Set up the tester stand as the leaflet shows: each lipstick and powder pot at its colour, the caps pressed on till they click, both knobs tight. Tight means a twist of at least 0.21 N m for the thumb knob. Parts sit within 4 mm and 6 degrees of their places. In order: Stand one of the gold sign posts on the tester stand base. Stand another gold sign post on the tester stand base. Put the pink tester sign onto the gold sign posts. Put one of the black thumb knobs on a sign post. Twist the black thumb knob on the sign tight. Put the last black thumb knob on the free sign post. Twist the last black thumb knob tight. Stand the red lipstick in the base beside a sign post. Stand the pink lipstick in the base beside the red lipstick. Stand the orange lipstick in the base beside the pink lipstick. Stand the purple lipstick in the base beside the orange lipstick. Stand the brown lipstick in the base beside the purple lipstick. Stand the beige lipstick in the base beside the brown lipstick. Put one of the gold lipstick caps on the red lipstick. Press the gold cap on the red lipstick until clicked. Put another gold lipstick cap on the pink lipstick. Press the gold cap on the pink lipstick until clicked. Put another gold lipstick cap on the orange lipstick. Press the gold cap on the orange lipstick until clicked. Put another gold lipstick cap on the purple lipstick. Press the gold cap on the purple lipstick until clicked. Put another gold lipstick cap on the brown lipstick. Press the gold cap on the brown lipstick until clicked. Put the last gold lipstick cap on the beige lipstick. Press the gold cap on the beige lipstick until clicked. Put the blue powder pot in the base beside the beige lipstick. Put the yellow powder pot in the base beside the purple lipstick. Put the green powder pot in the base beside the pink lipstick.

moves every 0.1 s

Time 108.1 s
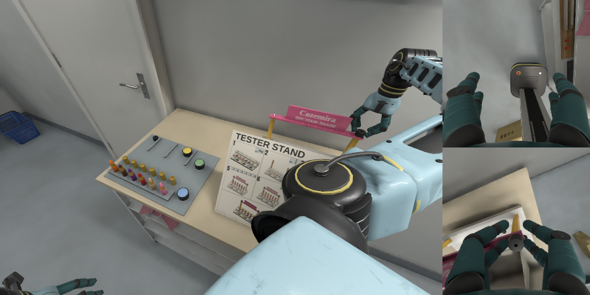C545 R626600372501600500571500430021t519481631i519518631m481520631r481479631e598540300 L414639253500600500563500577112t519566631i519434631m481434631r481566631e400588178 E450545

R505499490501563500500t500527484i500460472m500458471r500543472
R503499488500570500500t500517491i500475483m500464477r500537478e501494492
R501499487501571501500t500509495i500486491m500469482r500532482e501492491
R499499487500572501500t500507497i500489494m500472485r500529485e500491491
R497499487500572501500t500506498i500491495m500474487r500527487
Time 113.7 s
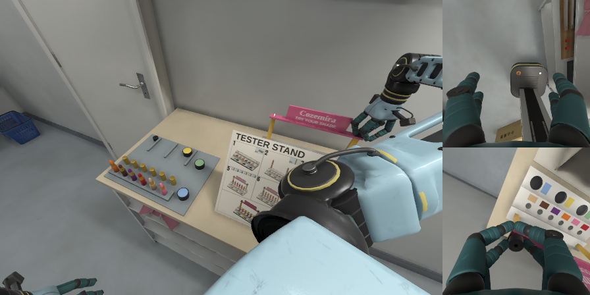C545 R623600364500600500400500494000t519490627i519504626m481518631r481481631e596528294 L414639253500600500563500577112t519566631i519434631m481434631r481566631e400588178 E450545

Rt500501500i500498499m500483493r500517494
Ri500498499
Rm500482493
R499499499500500500500
Ri500499499m500483493r500516493
Rt500501500m500484494r500516494
Rt500500499i500501500r500515494
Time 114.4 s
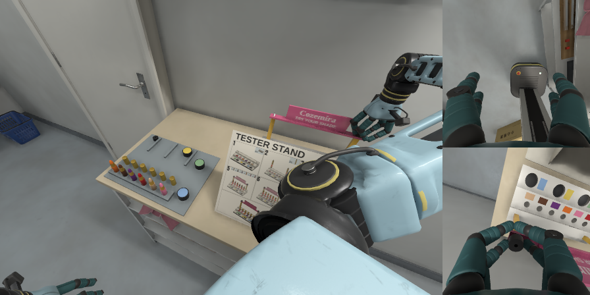C545 R622600364500600500400500509000t519490628i519504626m481518631r481481631e595528294 L414639253500600500563500577112t519566631i519434631m481434631r481566631e400588178 E450545

R500499498500499500500t500498500i500502501m500487495r500513495
R500498498500496500500t500493502i500510503m500495498r500505498
R503498498500483500500t500487503i500518505m500505500r500496500
R506498499500462500500t500486503i500520504m500508500r500493500
R509498500500444500500i500515503m500508500r500493500
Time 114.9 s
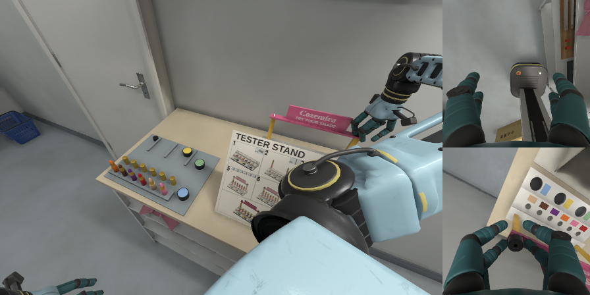C545 R623600364500600500400500493023t519479630i519518630m481521631r481478631e596529294 L414639253500600500563500577112t519566631i519434631m481434631r481566631e400588178 E450545

R510499502500433500500
R510499505500429500500m500502500r500498500e506519505
R509500507500428500500
R507499508501428500500
R504499509501429499500
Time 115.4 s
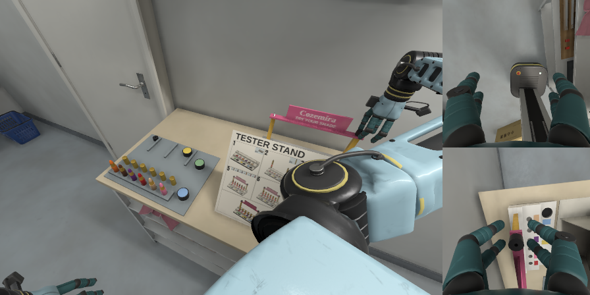C545 R627600366499600499451499413035t519474631i519526631m481526631r481473631e598535296 L414639253500600500563500577112t519566631i519434631m481434631r481566631e400588178 E450545

R502499509501429499500
R500499510501429499500
R498500510500428500500
R495499510500428500500e500512508
R495500507500440500500
